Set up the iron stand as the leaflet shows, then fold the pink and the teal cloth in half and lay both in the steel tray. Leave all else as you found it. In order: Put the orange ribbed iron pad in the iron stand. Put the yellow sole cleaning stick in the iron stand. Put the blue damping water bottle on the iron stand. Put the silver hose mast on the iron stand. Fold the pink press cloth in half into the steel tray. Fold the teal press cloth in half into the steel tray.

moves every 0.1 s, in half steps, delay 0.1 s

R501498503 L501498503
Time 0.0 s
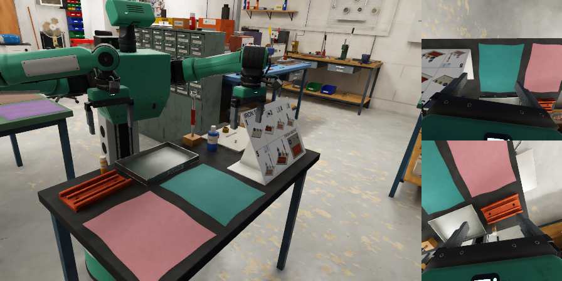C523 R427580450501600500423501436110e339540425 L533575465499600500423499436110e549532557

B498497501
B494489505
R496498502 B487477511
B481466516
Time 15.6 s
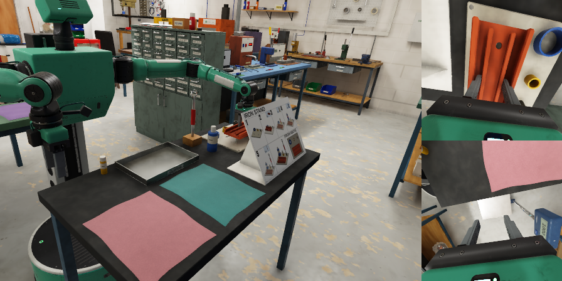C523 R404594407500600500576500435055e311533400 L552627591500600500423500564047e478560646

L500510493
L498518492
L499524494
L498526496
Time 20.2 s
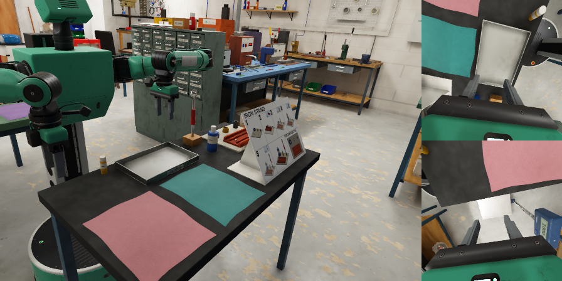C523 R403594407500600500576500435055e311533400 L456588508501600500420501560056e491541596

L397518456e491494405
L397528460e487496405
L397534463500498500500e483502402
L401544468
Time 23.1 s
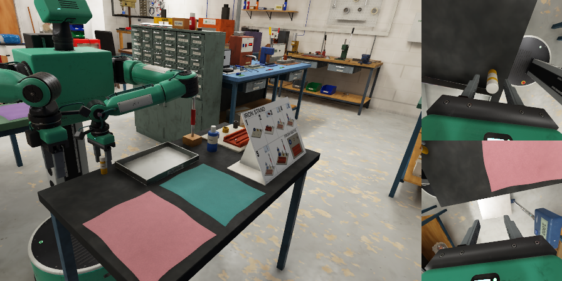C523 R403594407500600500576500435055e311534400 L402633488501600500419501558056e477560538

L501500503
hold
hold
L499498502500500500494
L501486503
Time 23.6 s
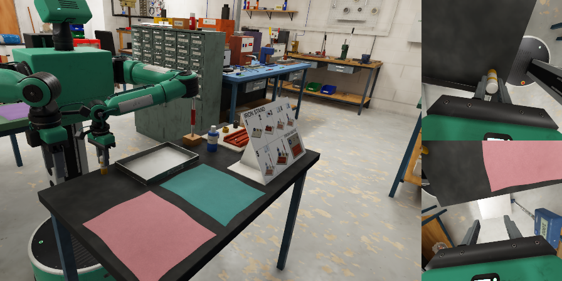C523 R403594407500600500576500435055e311534400 L402633488500600500419500558023e477560539

L502470504
L507444507
L515422510
L532410517e518444538
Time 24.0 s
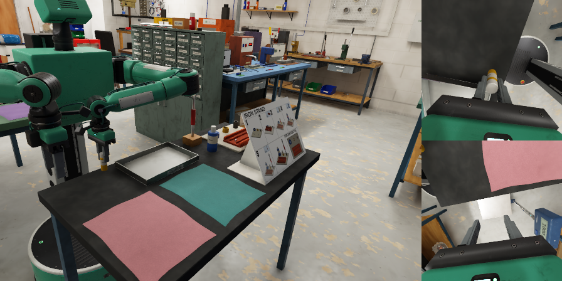C523 R403594407500600500576500435055e311534400 L402627489500600500419500558023e478556540

L546410525e524444554
L562418534e533452577
L572430540
L581438544
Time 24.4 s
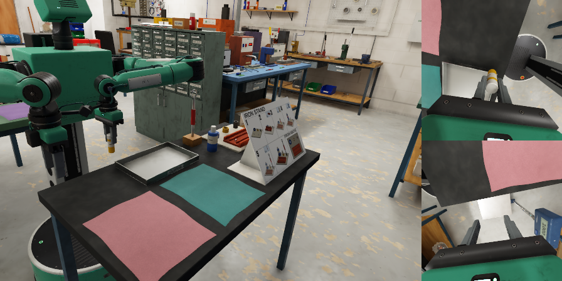C523 R403594407500600500576500435055e311533400 L413607494500600499419500558023e485543557

L585446549
L587454553501502498500
L588460556
L589464557e511494606
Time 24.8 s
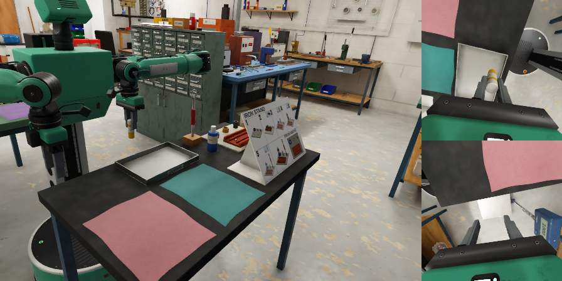C523 R403594407500600500576500435055e310533400 L432596504500600499419500559023e491541580

L590468560e506498607
L589470561501502498500e503506608
L588474563e496508600
L587476565
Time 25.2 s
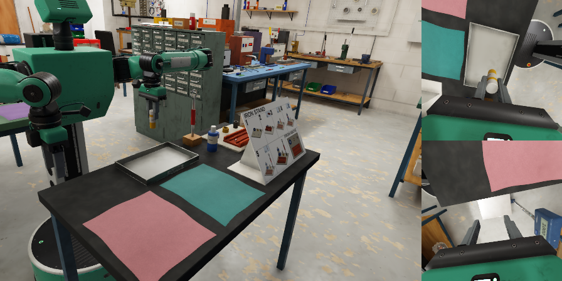C523 R403594407500600500576500435055e311533400 L448590515500600500420500560023e491541598

L584478565500502500500
L583480570
L582484571
L581486573e475512577
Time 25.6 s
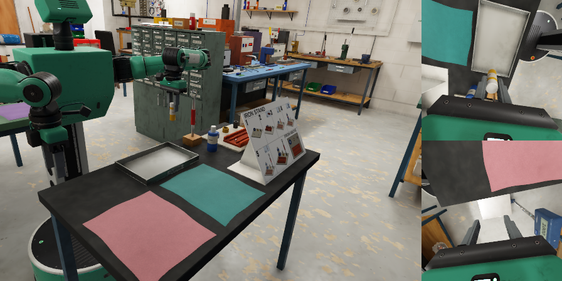C523 R403594407500600500576500435055e311533400 L467586529500600499421500561023e488544619

L580488575501502498500e473512573
L578492578e471514569
L577498580
L573500582501502498500
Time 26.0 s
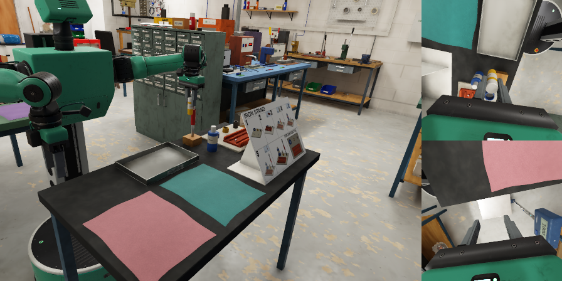C523 R403594407500600500576500435055e311533400 L484584545500600499421500562023e482547636

L572504584
L566510585
L563514585
L561520589500502500500
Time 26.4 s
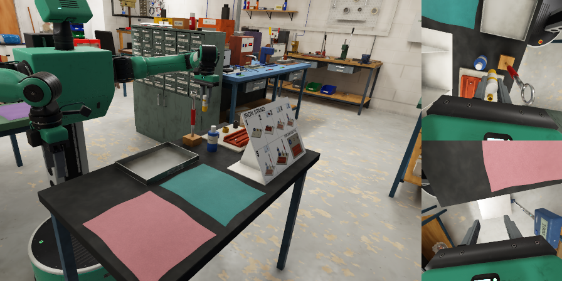C523 R403594407500600500576500435055e311533400 L500585562500600499422500562023e475552650

L558526589
L554532589501502498500
L549538588
L544546585
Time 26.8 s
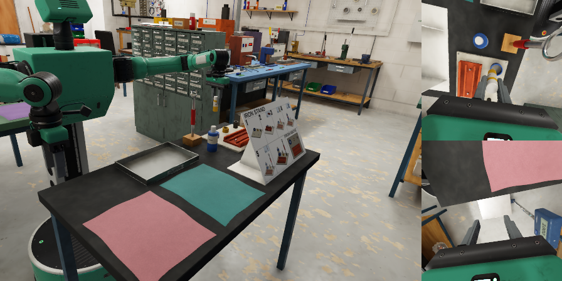C523 R404594407500600500576500435055e311533400 L514592584500600499423500564023e465557662

L541554583
L538560580
L534566575500502500500
L532570567
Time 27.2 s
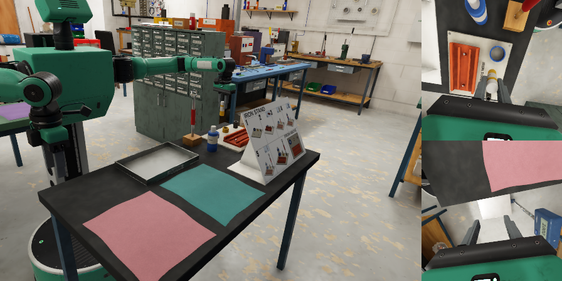C523 R404594407500600500576500435055e311533400 L523602599500600499423501563023e460558667

L529568558
L521554540501500498500
L512536525
L505514511
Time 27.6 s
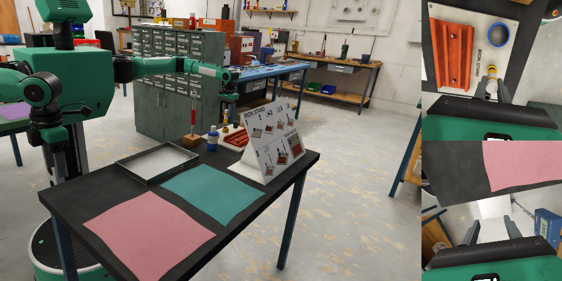C523 R404594407500600500576500435055e311533400 L530618612500600499423500564023e457559670

hold
hold
hold
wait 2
L495498497
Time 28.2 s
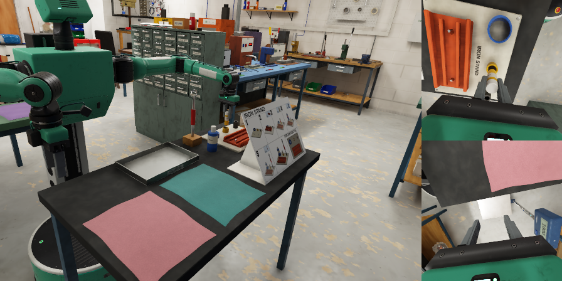C523 R404594407500600500576500435055e311533400 L530619612500600500423500564023e456559670

hold
L495496497
hold
hold
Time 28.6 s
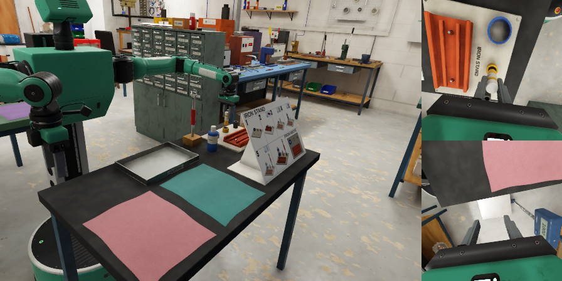C523 R404594407500600500576500435055e311533400 L530619612500600500423500564023e457559670

L497502501
L497508501
L497514501
L497520498
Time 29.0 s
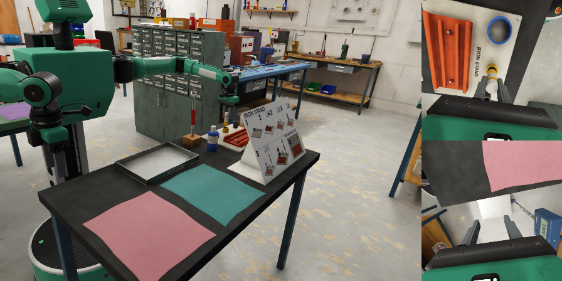C523 R404594407500600500576500435055e311533400 L530620612500600500423500564023e457559670

L497528498
L497530501
L497530501
L497528501
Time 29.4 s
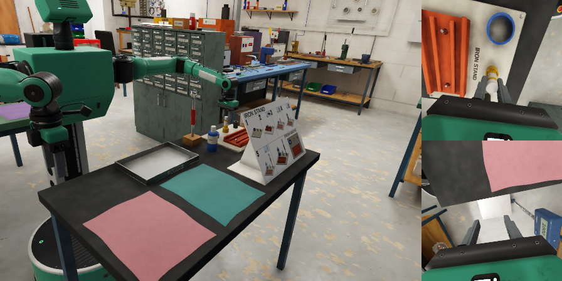C523 R404594407500600500576500435055e311533400 L530627612500600500423500564023e457559670

L497518501
L498510499
hold
hold
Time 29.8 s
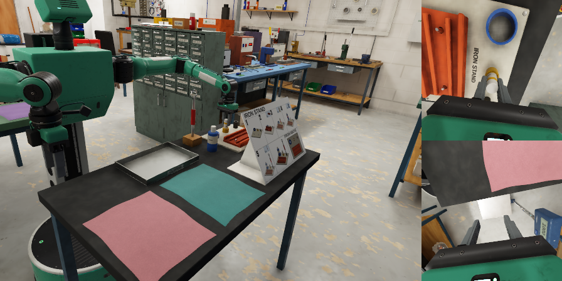C523 R403594407500600500576500435055e311533400 L530630612500600500423501564023e458559669

hold
L498504499500500500534
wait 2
L497500501
L498490499
L497474498
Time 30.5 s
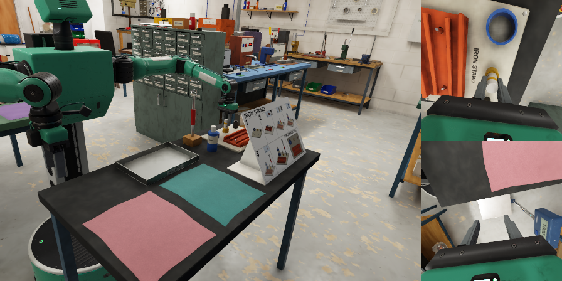C523 R403594407500600500576500435055e311533400 L530630612500600500423500564025e458559669

L493448488
L488430475499500502500
L480428451495498504500
L473434429491498506517
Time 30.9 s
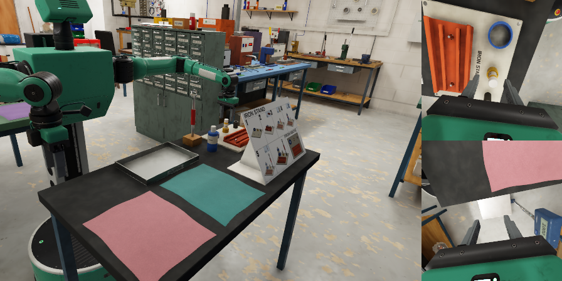C523 R403593407500600500576500435055e311533400 L528619608499600499423500564057e457559669

L469446412489496509500
L466456403488496511500
L463466396485496512500
L462474395484494513500
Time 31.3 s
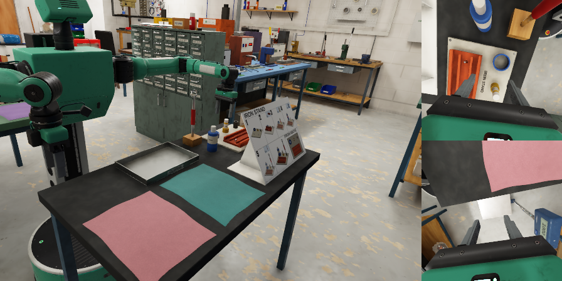C523 R404594407500600500576500435055e311533400 L522609589493599491421500562074e463559665

L460482394482494512500
Re503502499 L458490393483496511500e535494458
L459498399486496510500
L460502409488498507500
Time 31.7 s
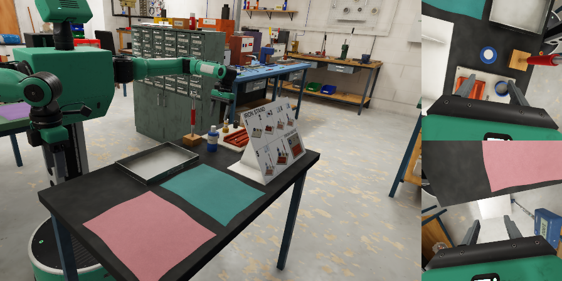C523 R404594407500600500576500435055e311533400 L513606564484596478419500559074e472558655

L466508432492498504500
L478506457
L489504481
hold
